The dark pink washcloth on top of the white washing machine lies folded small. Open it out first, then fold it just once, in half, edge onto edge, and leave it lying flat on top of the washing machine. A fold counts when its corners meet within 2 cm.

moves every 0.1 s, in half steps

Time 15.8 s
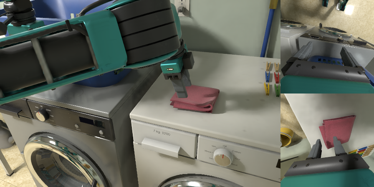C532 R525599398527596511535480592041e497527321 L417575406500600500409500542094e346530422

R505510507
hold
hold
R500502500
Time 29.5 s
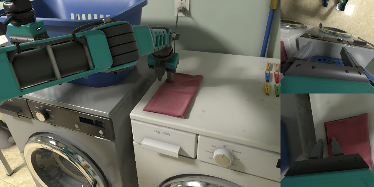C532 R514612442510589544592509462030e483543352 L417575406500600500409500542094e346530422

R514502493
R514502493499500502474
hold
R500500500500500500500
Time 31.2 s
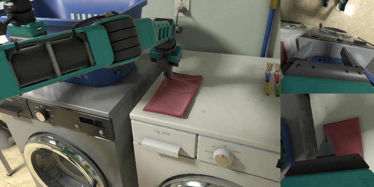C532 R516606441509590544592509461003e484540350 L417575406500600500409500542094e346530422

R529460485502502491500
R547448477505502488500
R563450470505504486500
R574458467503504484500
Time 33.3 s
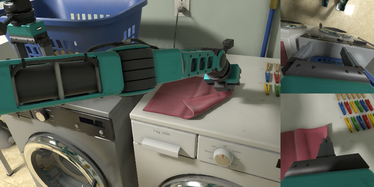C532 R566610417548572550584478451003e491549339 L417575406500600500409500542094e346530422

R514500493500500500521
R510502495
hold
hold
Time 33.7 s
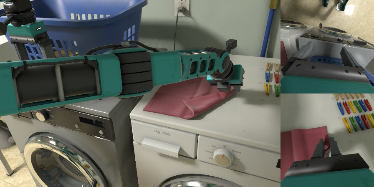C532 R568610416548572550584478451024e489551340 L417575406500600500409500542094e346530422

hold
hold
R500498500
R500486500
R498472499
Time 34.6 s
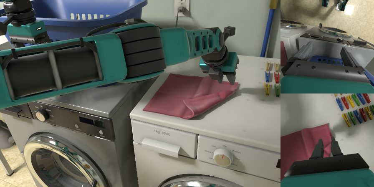C532 R559601413541581541580488442031e494540334 L417575406500600500409500542094e346530422

R426486469482532545500
R417496470482534548500
R414510467481536552500
R416516466481536552500
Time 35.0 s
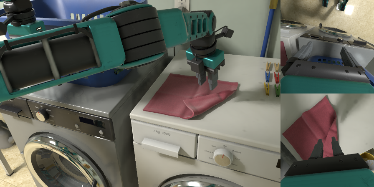C532 R542601406517596520563505423031e494533334 L417575406500600500409500542094e346530422

R433516473484528542500
R452512482489520530500
R474508490494510516500
hold
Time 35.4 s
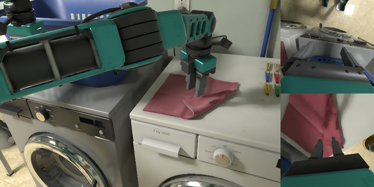C532 R533603403501599513551510415031e493534335 L417575406500600500409500542094e346530422

R499500502499500502500
hold
hold
R485514505499478502500
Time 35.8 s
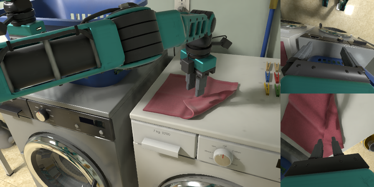C532 R533603403500599512553510416031e493534336 L417575406500600500409500542094e346530422

R470528511497454503500
R464532514497446503500
R468528512499450504500
R479516508500468503500
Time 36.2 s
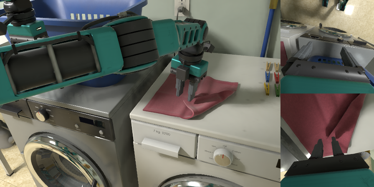C532 R525610406493599509580511441031e491538339 L417575406500600500409500542094e346530422

hold
hold
hold
R500502500
R500506500498500499500
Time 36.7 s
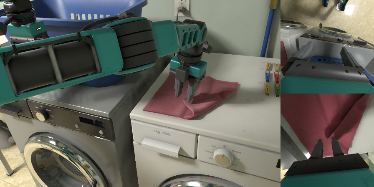C532 R525610406493599509581511443031e491539339 L417575406500600500409500542094e346530422

R501510498
R502510501
R502510501
R500510500
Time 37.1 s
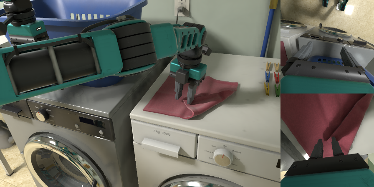C532 R525613406494599508581510443031e491540340 L417575406500600500409500542094e346530422

R500510500
R500510500
R500512500
R500514500
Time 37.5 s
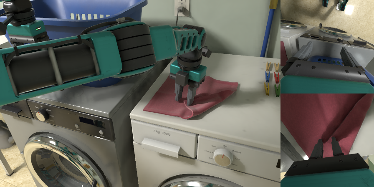C532 R525614406494599509581510442031e490541341 L417575406500600500409500542094e346530422

R500502500
hold
hold
hold
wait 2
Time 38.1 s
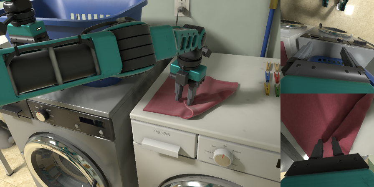C532 R525614406494599509581510443031e490541341 L417575406500600500409500542094e346530422

R504502495500500500488
R509502492500500500478
R512504489
R509502492502500501481
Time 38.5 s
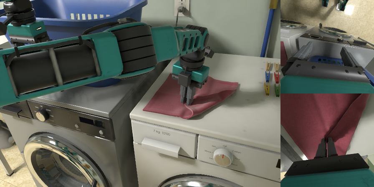C532 R527614404494599509581510443006e491541340 L417575406500600500409500542094e346530422

R507502495
hold
R500502500
R500500500
R500492500
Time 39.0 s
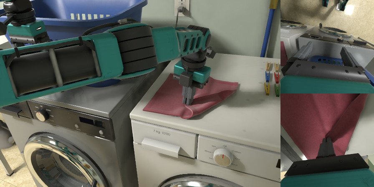C532 R528614404494599509581510443003e491541340 L417575406500600500409500542094e346530422

R500482500
R500472500
R500470500
R500480500
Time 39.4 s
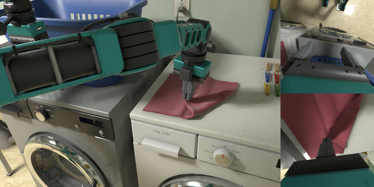C532 R528608404494599509581510443003e492538338 L417575406500600500409500542094e346530422

hold
hold
hold
R508482488497508500500
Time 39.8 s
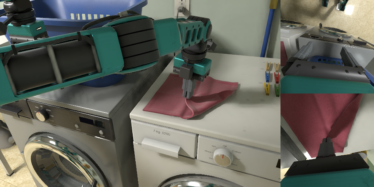C532 R528607404494599509581510442003e492538338 L417575406500600500409500542094e346530422

R520462475496516499500
R531454458496526499500
R542458443494534498500
R548474433493538499500
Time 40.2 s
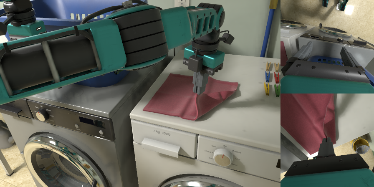C532 R536598393497600506566507426003e495533332 L417575406500600500409500542094e346530422

R551496433493538499500
R548522436491538498500
R543540442493536496500
R535554454494530498500
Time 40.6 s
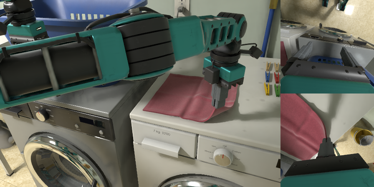C532 R546604380499600501543502410003e497534326 L417575406500600500409500542094e346530422

R526558467496522499500
R516548482498514499500
R508534491498510499500
R501516496
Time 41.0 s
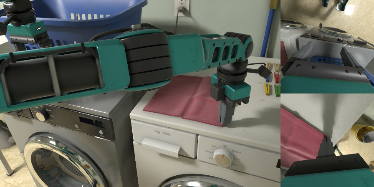C532 R549613376500600500534500406003e496540327 L417575406500600500409500542094e346530422

hold
R500500500
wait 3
R500500500500500500522
hold
